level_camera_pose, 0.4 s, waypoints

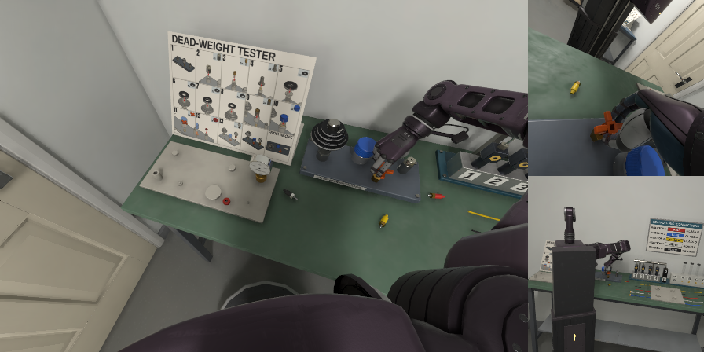R 318 493 331, -2 100 -2, -84 -3 -54, 23, tips 13 21 104, 20 56 106, 6 56 105, -8 36 47, -18 35 43. Base. Head -12 58. Camera 569, 0 85 53, 100 0 0
R579623333498600498416497446023t500500500i500500500m500500500r500500500l500500500 B500500500 E500500

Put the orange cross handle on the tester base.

R580626333498600499415498447008t501515496i499492497m499492497r500499501l501499500
